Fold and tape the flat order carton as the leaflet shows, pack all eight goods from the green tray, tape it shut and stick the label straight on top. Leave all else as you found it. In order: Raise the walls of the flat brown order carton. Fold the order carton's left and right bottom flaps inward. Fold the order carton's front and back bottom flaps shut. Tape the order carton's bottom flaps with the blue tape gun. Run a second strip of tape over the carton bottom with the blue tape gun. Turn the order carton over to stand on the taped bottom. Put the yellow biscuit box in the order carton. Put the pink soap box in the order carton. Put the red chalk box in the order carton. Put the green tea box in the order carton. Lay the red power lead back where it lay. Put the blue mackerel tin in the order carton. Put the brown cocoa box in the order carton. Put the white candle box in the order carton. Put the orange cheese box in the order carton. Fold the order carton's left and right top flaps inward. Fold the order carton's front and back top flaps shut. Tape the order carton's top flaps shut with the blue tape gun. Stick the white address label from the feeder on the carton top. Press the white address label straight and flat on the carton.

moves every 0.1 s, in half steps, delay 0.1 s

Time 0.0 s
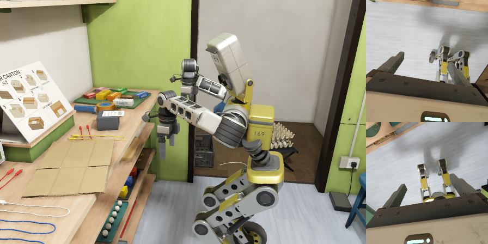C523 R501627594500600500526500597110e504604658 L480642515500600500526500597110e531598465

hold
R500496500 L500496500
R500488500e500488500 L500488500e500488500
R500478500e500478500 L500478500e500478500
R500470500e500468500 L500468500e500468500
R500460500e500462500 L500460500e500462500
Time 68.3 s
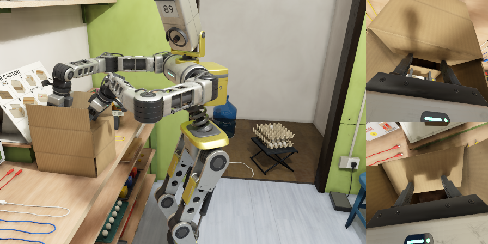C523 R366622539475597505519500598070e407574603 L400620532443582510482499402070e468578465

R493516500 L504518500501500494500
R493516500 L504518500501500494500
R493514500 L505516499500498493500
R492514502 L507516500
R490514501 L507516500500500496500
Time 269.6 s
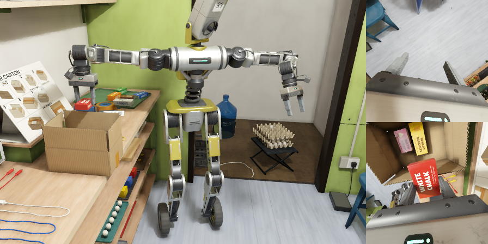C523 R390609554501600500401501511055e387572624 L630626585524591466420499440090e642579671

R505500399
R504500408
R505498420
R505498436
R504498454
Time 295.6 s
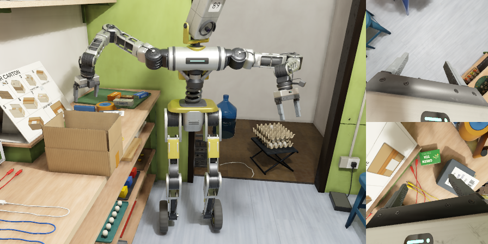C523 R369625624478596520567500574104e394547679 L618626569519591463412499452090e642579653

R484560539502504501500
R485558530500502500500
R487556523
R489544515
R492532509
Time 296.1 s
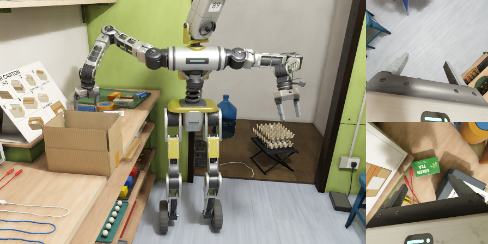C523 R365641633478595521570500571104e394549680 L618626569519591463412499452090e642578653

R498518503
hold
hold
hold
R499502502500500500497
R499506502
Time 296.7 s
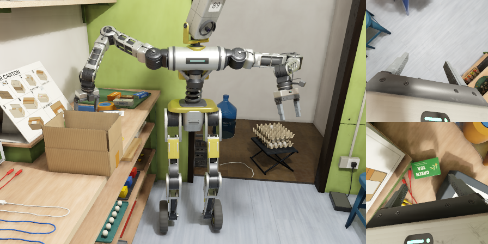C523 R365644634478595521570500571104e393550679 L618626569519591463412499452090e642578653

R497510501
R496512502
R498512503
R499510502
R497510501
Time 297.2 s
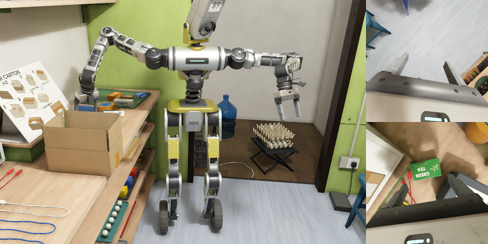C523 R364647634478595521570500571101e392551678 L618626569519591463412499452090e642578653

R497512501
R498512503
R498510503
R499510502
R497510501
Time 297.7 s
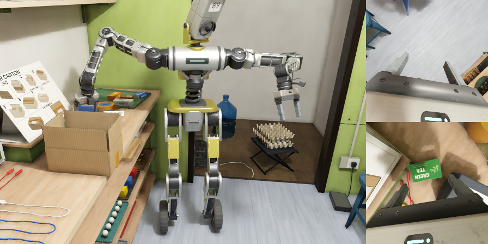C523 R364650635478595521570500571101e392552677 L618626569519591463412499452090e642578653

R497510501
R498512503
R498512503
R499510502
R499510502
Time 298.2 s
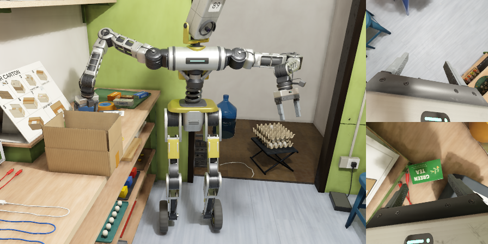C523 R363653636478595521570500571101e391553676 L618626569519591463412499452090e642578653

R496510502
R496510502
R496512502e497510501
R499512502
R499510502
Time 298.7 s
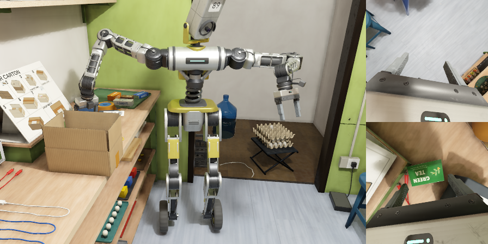C523 R362656636478595521570500571101e390555675 L618626569519591463412499452090e642579653

R499510502
R498512503
R496512502
R496510502
R497510501
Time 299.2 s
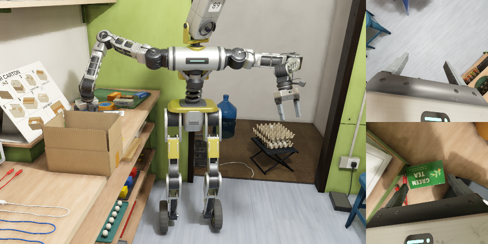C523 R362659637478595521570500571101e389556674 L618626569519591463412499452090e642579653

R499510502
R499510502
R496510502
R496510502
R499510502
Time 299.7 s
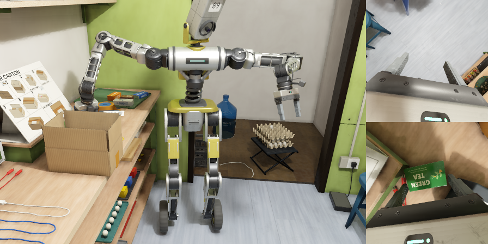C523 R361662637478595521570500571101e388557672 L618626569519591463412499452090e642579653

hold
hold
hold
R500500500500500500492
hold
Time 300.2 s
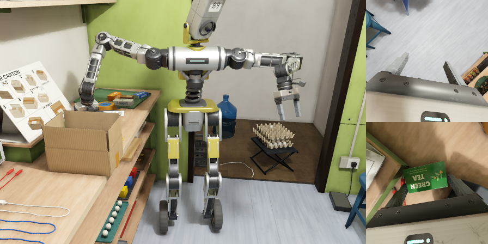C523 R361663638478595521570500571101e388557672 L618626569519591463412499452090e642579653

hold
R500500500500500500492
hold
R500500500500500500492
hold
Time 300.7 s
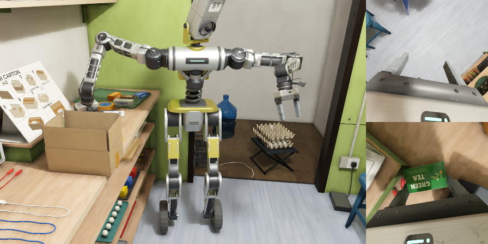C523 R361663638478595521570500571088e388557672 L618626569519591463412499452090e642579653

R500500500500500500492
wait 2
R502494497
R507488492
R511482488
R513476485
R515470486
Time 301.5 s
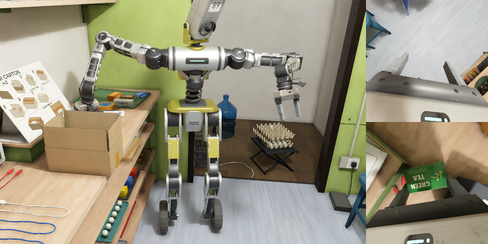C523 R362661636478595521570500571088e388557672 L618626569519591463412499452090e642579653

R514464487
R514458487
R513450489
R510444490e513488521
R511440488
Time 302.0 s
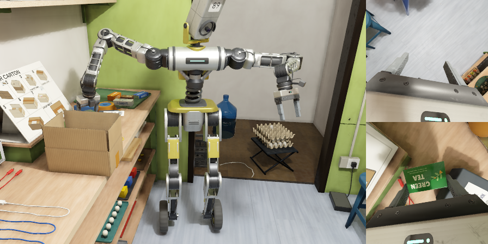C523 R366648632478595521570500571088e392552677 L618626569519591463412499452090e642578653

R512440484
R512440479502498501500
R512438468500494500500
R512436459500490500500
R512436451500486500500
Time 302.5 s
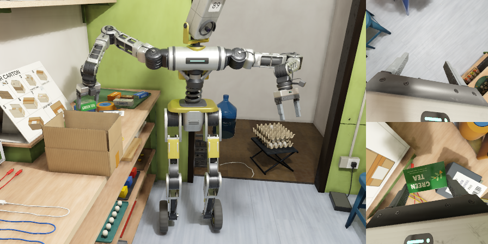C523 R369633627477595521569500573088e394550679 L618626569519591463412499452090e642578653

R511436444500482500500e488510481
R510438439500480500500
R509444432500478500500
R509454429501478498500
R509466429500480500500
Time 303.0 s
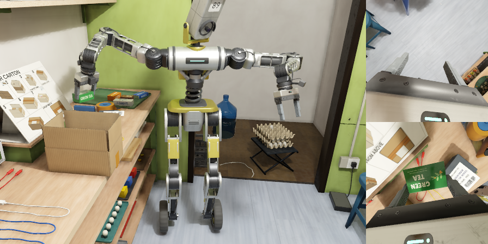C523 R373614609474595516553500585088e389552670 L618626569519591463412499452090e642578653

R509478429500482500500
R506486430500484500500
R504490429500486500500
R505492427499486502500
R504492424499486502500
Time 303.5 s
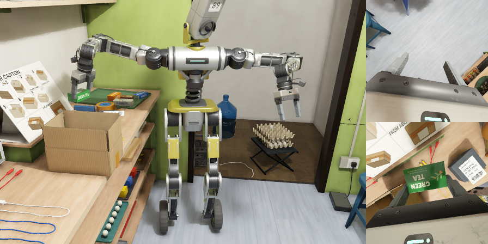C523 R374609589472595512539499592088e383562652 L618626569519591463412499452090e642578653

R502492428499486502500
R501496445500490500500
R500498463500494500500
R500496472499494502500
R501498475
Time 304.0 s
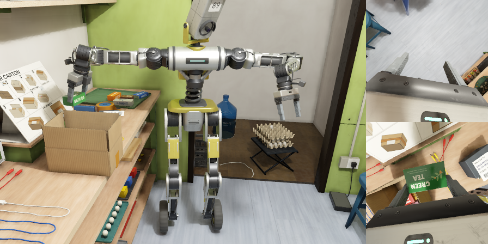C523 R375608574471595510530500595088e383575637 L618626569519591463412499452090e642578653

R502500473500496500500e504512472 Le502500501
R501498462500492500500e508506463 Le501500498
R501494443499490502500e512506447 Le501500498
R499498433500490500500
R499496430500490500500e521506436
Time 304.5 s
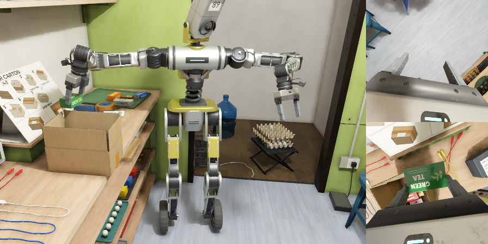C523 R375607565470595508525500597088e385578628 L618626569519591463412499452090e642578653

R498498435499490502500
R498496439499490502500
R498500443500492500500
R498500448500492500500
R496500454499492502500
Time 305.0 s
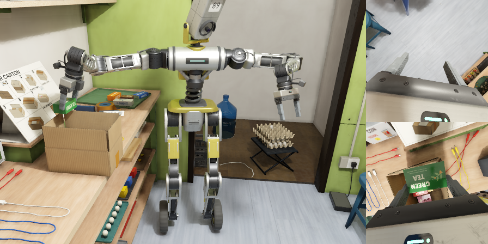C523 R374607547470595506516499599088e391579612 L618626569519591463412499452090e642579653

R498500460
R498500467500496500500
R500500472500496500500
R498500483
R500500493
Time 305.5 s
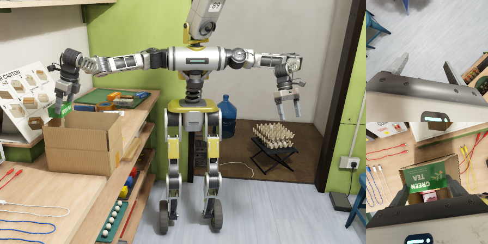C523 R374607537470595504511499599088e398578602 L618626569519591463412499452090e642579653

hold
hold
R500512500498498499500
R500528500
R499546502
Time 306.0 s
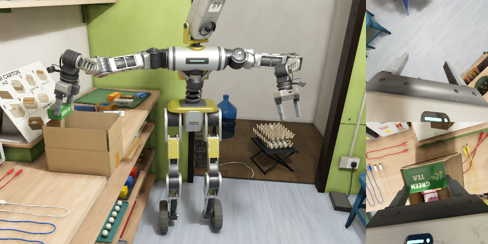C523 R374608536470595503510500599088e398578602 L618626569519591463412499452090e642579653

R501562503499498502500
R502576501e489524519
R502586501
R502592501
R502594501
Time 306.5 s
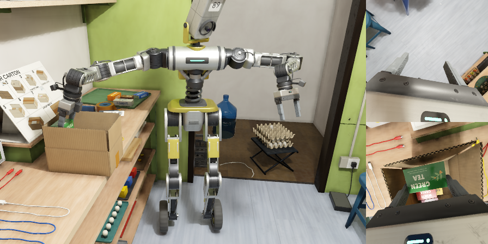C523 R374628536469595503509500600088e396584606 L618626569519591463412499452090e642579653

R501590503
R501586503
R502578501
R500568500
R500550500
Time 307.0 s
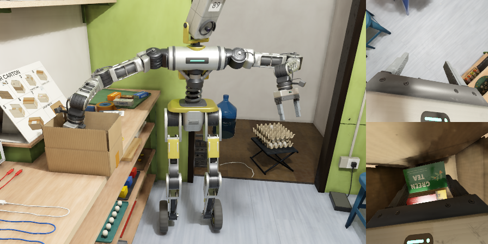C523 R374652537469595503509500600088e397593607 L618626569519591463412499452090e642579653

R500534500
R500516500
hold
hold
hold
R500504500
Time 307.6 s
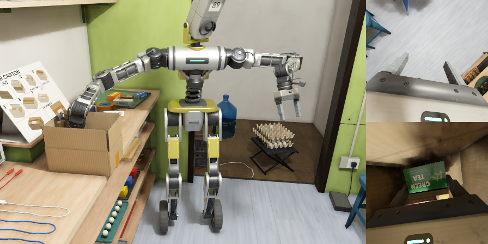C523 R374658537469595502509501600088e399596606 L618626569519591463412499452090e642579653

R500510500
R502512501e498498499
R502510501501500498500
R502508501
R502510501
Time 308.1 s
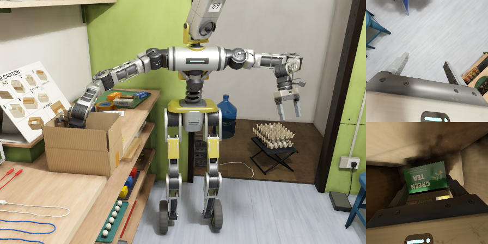C523 R374661537470595503509500600088e399596606 L618626569519591463412499452090e642579653

R502512501
R500500500
hold
hold
hold
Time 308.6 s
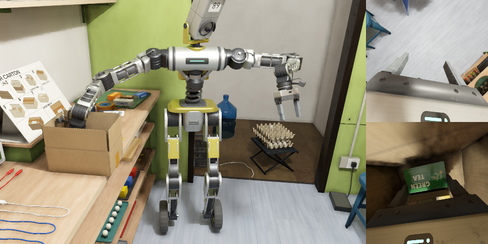C523 R375661537470595503509500600088e399596606 L618626569519591463412499452090e642579653

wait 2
R500500500500500500514
R499500502500500500512
hold
R500500500
hold
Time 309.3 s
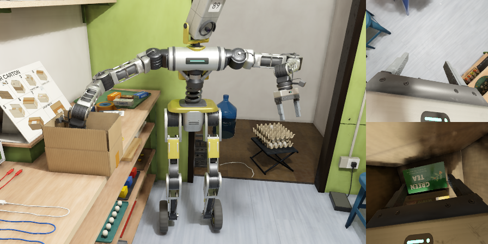C523 R374661537470595503509500600100e399596606 L618626569519591463412499452090e642579653

hold
R500494500
R500480500
R500466500
R498458499
R498454499
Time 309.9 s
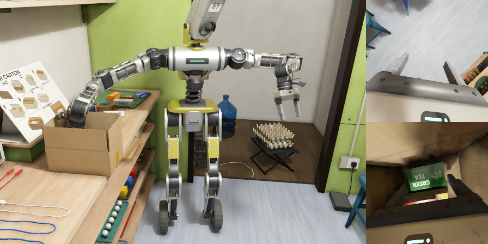C523 R375656537470595503509500600100e398595606 L618626569519591463412499452090e642579653

R500448500
R500442500
R499438502
R500434500
R498428499
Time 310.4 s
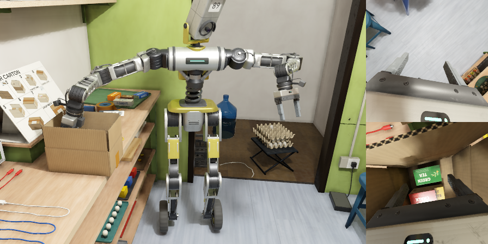C523 R374640537470595503509500600100e396590607 L618626569519591463412499452090e642579653

R500424500
R500422500
R499418502
R501412510e498464496
R503420523
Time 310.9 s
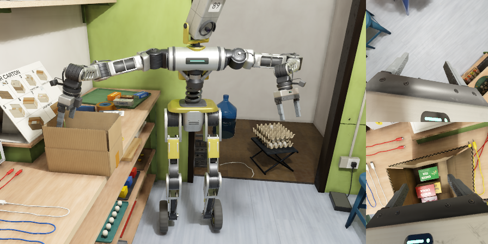C523 R374616538470595503509500600100e395581606 L618626569519591463412499452090e642579653

R502448540
R501476542502502501500
R499492525
hold
hold
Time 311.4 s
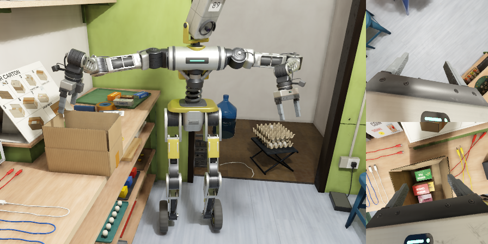C523 R375608545469595503510500600100e392579611 L618626569519591463412499452090e642579653

hold
hold
R496500539499506502492
R493498581501514503500
R490496605501518505500
R490498610503520506492
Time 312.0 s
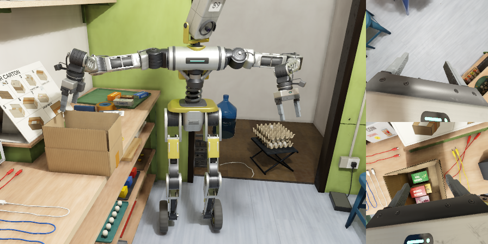C523 R374608553468595505515500599092e388579619 L618626569519591463412499452090e642579653

R487498608503522506500
R485498602504522505492
R485502591504522505500e491476576
R483512578504522505492
R483532566503522506500
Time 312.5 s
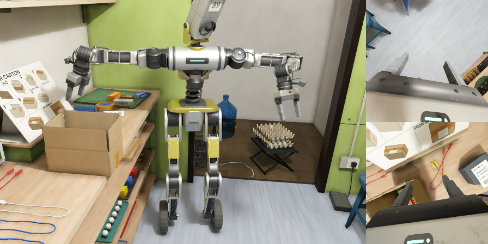C523 R370609583464592515536499593067e382571647 L618626569519591463412499452090e642580653

R482552559501522505492e502484549
R482570555501520505500
R481578549502518504492
R481576542502514504500
R479568536502510504492
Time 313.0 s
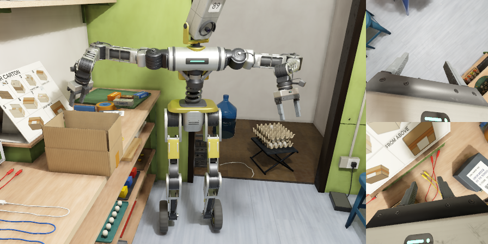C523 R366623597463590523552499586052e383568656 L618626569519591463412499452090e642579653

R479562532501508503500
R480558527499506502492
R479554525500504500500
R479550520502504501494
R481546517
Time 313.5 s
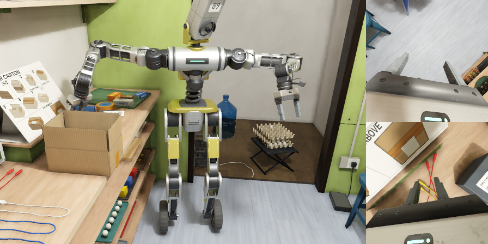C523 R360641606463589527558500582036e383566658 L618626569519591463412499452090e642579653

R485542514500502500500
R484536512
R486532508
R493518505
hold
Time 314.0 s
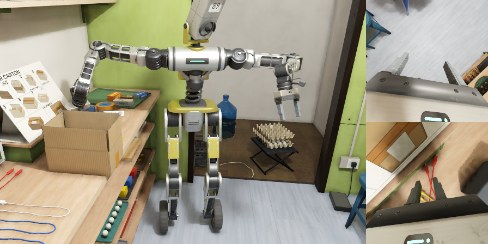C523 R355652609463588528559499580030e383567656 L618626569519591463412499452090e642579653

R500500500
R500500500
R500500500499500502492
R501500503501496503500
R500500504503490506495
R500500504503488506500
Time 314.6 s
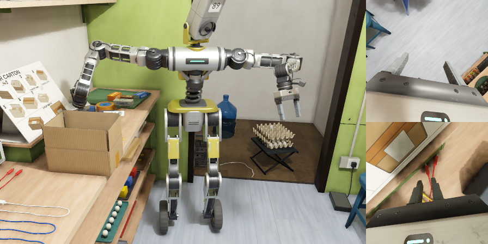C523 R355652610461588527558500581022e383567656 L618626569519591463412499452090e642579653

R498502503503488506500
R498502503505486507500
R500504504505486507500
R499506506503488506500
R497506505501490505500
